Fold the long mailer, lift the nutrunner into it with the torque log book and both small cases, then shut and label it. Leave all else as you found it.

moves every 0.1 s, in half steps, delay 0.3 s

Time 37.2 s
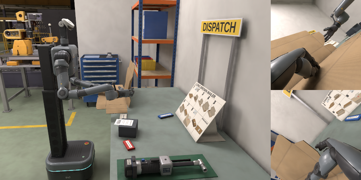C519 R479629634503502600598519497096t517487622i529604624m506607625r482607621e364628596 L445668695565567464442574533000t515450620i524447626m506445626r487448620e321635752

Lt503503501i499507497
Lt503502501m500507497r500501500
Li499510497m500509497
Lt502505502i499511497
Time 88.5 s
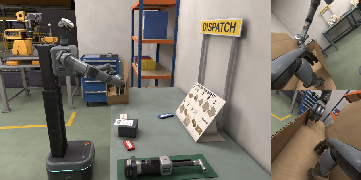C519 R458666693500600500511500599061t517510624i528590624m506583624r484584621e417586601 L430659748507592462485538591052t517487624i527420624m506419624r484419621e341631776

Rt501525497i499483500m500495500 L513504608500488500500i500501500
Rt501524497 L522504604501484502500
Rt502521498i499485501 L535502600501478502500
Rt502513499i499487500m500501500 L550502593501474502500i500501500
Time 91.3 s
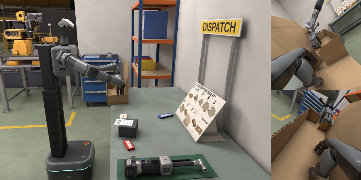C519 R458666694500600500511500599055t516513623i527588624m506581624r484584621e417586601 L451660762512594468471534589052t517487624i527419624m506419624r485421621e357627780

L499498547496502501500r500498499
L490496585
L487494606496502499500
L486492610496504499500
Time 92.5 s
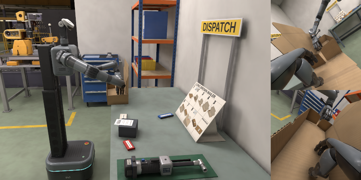C519 R458666694500600500511500599055t516513623i527588624m506582624r484584621e417586601 L448656778513591460475542587052t517487624i527419624m506419624r484419621e360622786

L510508499
hold
hold
L471498527491494497500t500501500i500499500m500499500r500499500
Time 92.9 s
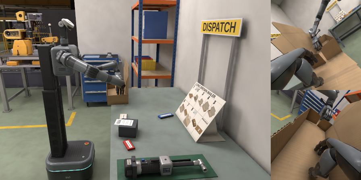C519 R458666694500600500511500599055t516513623i527588624m506582624r484584621e417586601 L448657778513591460475542587052t517487624i527419624m506419624r484419621e360622786

L434492556483486493500t500507500i501493500m500493500r499493500
L417492568481484494500t500512500i501488500m500488500r499488500
L416494566479484494500t500514500i501486500m500486500r499486500
L420498563479482492500m500491500
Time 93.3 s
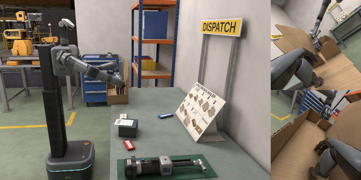C519 R458666694500600500511500599055t516513623i527588624m506582624r484584621e417586601 L444656781516589456473546585053t517488624i527419624m506418624r484418621e357622786

L420506556480482492500
L418522546480478490500
L417538536479474488500
L418554525479470488500
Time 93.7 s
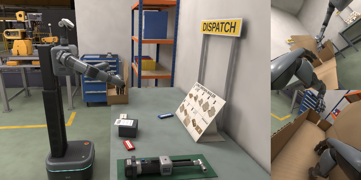C519 R458666694500600500511500599055t516513623i527588624m506582624r484584621e417586601 L425654795528580447466560572082t517502624i528404625m506404625r483404621e340624786

L422566518479468486500
L434574511480470485500
L453578505484474489500
L489584493489482493500
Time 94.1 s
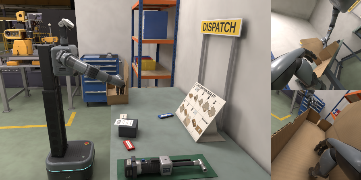C519 R458666694500600500511500599055t516513623i527588624m506582624r484584621e417586601 L405662803548567443460574554083t517503624i528404625m506404624r483403621e326627780

L522584482494488496500
L543562477497494499500
L553536474498498501500
L556514473
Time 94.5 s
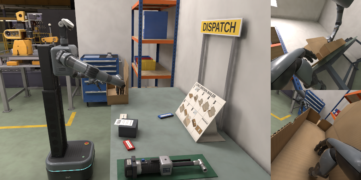C519 R458666694501600500511500599055t516513623i527588624m506582624r484584621e417586601 L398679803563555446459583537083t517503624i528404625m506404624r483403621e325630773

L554500472
L545480477503504501500
L537460484503510501500
L528440489503516503500
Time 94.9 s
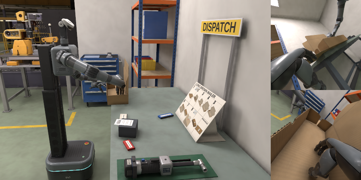C519 R458666694500600500511500599055t516513623i527588624m506582624r484584621e417586601 L408686797565554446459584535083t517503624i528404625m506404624r483403621e333632772

L526426489503522503500
L529426486504526505500
L535430484506530506500m500499500
L544434479508532506500
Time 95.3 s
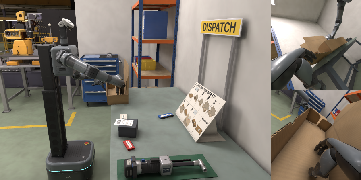C519 R458666694500600500511500599055t516513623i527588624m506582624r484584621e417586601 L414675793559556442462583541083t517503624i528404625m506404625r483403621e333633770

L548436473509532508500e529480543
L549442465509532508500e524476547
L547448457511530507500m500499500e530482534
L548454448513526506500e534490518
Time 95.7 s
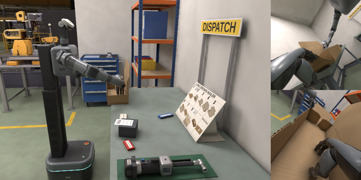C519 R458666694500600500511500599055t516513623i527588624m506582624r484584621e417586601 L421659789542561433470579553083t517503624i528404625m506404625r483403621e336631775

L548458442513522506500
L547460440512522504500i500498500
L544464443512520504500
L528480465508510504500i500498500
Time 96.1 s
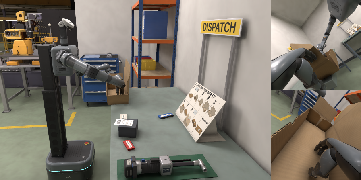C519 R458666694500600500511500599055t516513623i527588624m506581624r484584621e417586601 L429648779524569432479572566083t517503624i528405625m506403625r483403621e342627783

L513494489503502501500i500498500
L506502500500500500500
hold
L509504495t500498500i500501500m500503500r500502500
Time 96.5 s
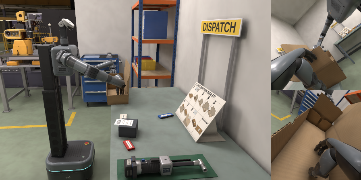C519 R458666694500600500511500599055t516513623i527588624m506582624r484584621e417586601 L435641769514574435485567573083t517503624i528404625m506403625r483403621e349625784

L512508473507502502500t500492500i499507500m500508500r501507500
L517512450516504503500t500489500i499510500m500512500r501511500
L520514441518504504500t500489500i499510500m500512500r501511500
L520514441521502506500t500490500i499510500m500510500r501510500
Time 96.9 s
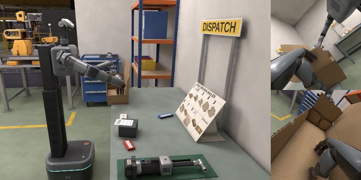C519 R458666694500600500511500599055t516513623i527588624m506581624r484584621e417586601 L435641769515575435485566573081t517502624i528404625m506405625r483404621e349626784

L518522446532502506500t500497500i500503500m500505500r500505500
L516532453540502508500t500497500i500504500m500503500r500504500
L516540465540500508500t500501500i500500499m500501500
L513546477540500508500t500493499i500505499m500501500
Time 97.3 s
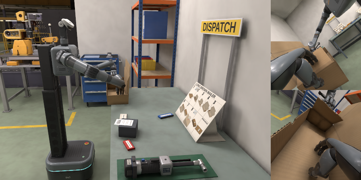C519 R458666694500600500511500599055t516513623i527588624m506581624r484584621e417586601 L438644757510584447486554583054t517489624i527418625m506419625r484418621e350627782

L511548484540500508500t501482498i499510499m500505500
L510550486540502508500t500489499i499507500m500504500r501506500
L511550488536502507500t500504501i500497501m500499501r500500499
L508548487527502506500t499508501i501493501
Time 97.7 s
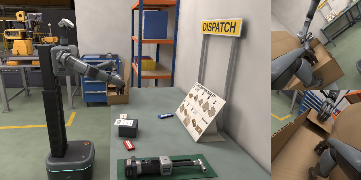C519 R458666694500600500511500599055t516513623i527588624m506582624r484584621e417586601 L439652751505597476485525596048t517485623i526422624m506420624r484420621e351625784

L508532491516500503500t500507500i501494500r500497500
Lt500505500i500497500m500499500
Lt500501500i500499500
Lt500499500i500501500
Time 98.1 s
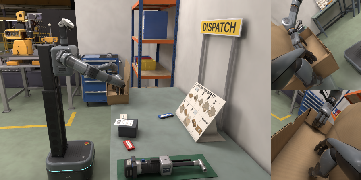C519 R458666694500600500511500599055t516513623i527588624m506582624r484584621e417586601 L440661749501600499485501599049t517486624i527420625m506420625r485421621e354624785

Lt500496500i500503500r500503500
L512510504t500494500i500505500r500505500
L518514511i500501500r500505500
L517514513t500496500i500499500r500499500
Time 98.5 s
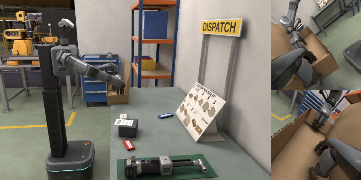C519 R458666694500600500511500599055t516513623i527588624m506582624r484584621e417586601 L440662749501600500485500599052t517487624i527419625m506419625r484420621e354624785

L515514512t500496500
L512512511t500496500r500499500
L509510508t500496500
L507508508t500496500
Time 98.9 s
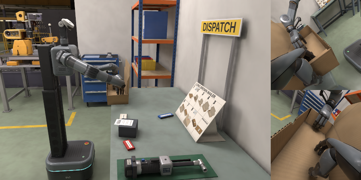C519 R458666694500600500511500599055t516513623i527588624m506582624r484584621e417586601 L441664751501600500485500599045t517482624i527420625m506420625r485422621e355624785

L505508509t500496500
L505508509t500496500
L505508509t500496500
L504504507t500496500
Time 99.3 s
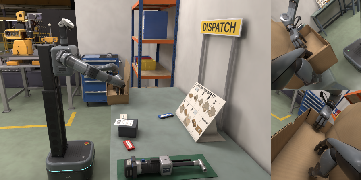C519 R458666694500600500511500599055t516513623i527588624m506582624r484584621e417586601 L442665753501600500485500599041t517477624i527419625m506419625r485421621e355624785

L504500505t500496500
L506496504r500501500
L506492506t500497500r500501499
L506490506t500497500
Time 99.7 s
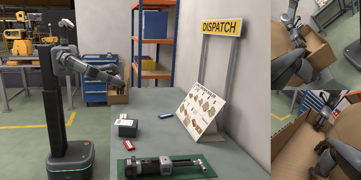C519 R458666694500600500511500599055t516513623i527588624m506582624r484584621e417586601 L442665755501600500485500599037t517472624i527419625m506419625r484420621e355623786

L506492504500500500500t500497500r500501500
L507496502t500497500r500501500
L507500502t500497500
Lt500497500
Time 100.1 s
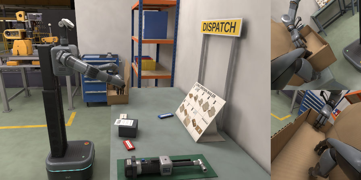C519 R458666694500600500511500599055t516513623i527588624m506582624r484584621e417586601 L442663755501600500485500599034t517469624i527419625m506418625r484419621e355623786

Lt500497500
L507508502t500496500
L507512502
L505516503t500496500m500501500
L506518504t500496500
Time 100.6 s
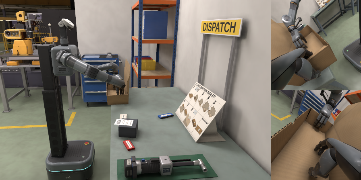C519 R458666694500600500511500599055t516513623i527588624m506582624r484584621e417586601 L442662755501600500485500599030t517465624i527419625m506418625r484419621e355623787

Lt500499500r500501500
L505512503t501490496i499507499m500505499r500502500
Lt502479490i499514498m500509498r500504500
Lt504471485i498519497m500512498r500505500
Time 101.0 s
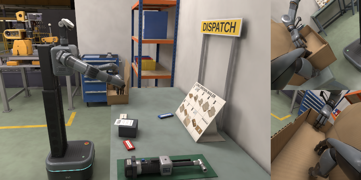C519 R458666694500600500511500599055t516513623i527588624m506582624r484584621e417586601 L442664756502600500485500599027t517461624i527418625m506418625r484419621e355623786

Lm500511498r500505499
Lr500506499
L506510500
L506514498r500505500
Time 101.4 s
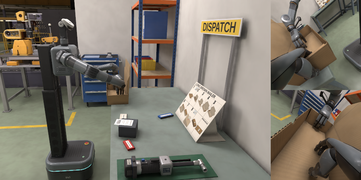C519 R458666694500600500511500599055t516513623i527588624m506582624r484584621e417586601 L442664756502600500485501599023t517459623i527420624m506419624r484420621e354623786

L507514496
hold
L507510496
L505506496
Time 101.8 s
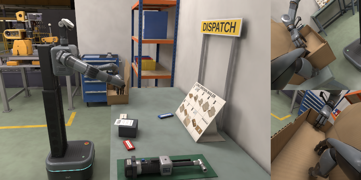C519 R458666694501600500511500599055t516513623i527588624m506582624r484584621e417586601 L442664756502600500485501599017t517457622i526424624m506423624r485423620e354623786

L505500496
L505494496
L505490496t505473487i499513498m500506499r500504500
L507490496m500506499r500504500
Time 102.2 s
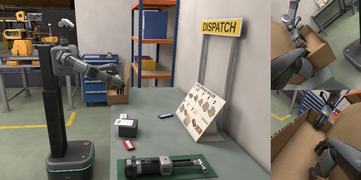C519 R458666694500600500511500599055t516513623i527588624m506581624r484584621e417586601 L442664756502600500485500599016t517457622i526425624m506424624r485424620e354623786

Li499513497m500506499r500504500
Lt505474487i499513497m500506499r500504499
Lt505474487r500505499
L508496491m500505499
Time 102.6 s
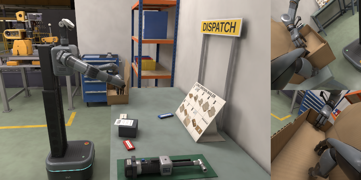C519 R458666694500600500511500599055t516512623i527587624m506581624r484584621e417586601 L441664757501600501485499599011t517455622i526428624m506426623r485426621e354623787

L507502489t505474486i499511497
L507506489t505474486m500504499r500503500
L507508489
hold
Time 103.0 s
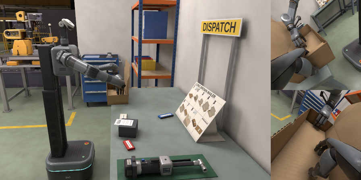C519 R458666694500600500511500599055t516512623i527587624m506581624r484584621e417586601 L441664757501600501485499599004t517452622i525432624m506430623r485430620e354623787

Lr500503499
Lr500504499
hold
L508508491496500501500t505477489i500508498m500503500r500503500
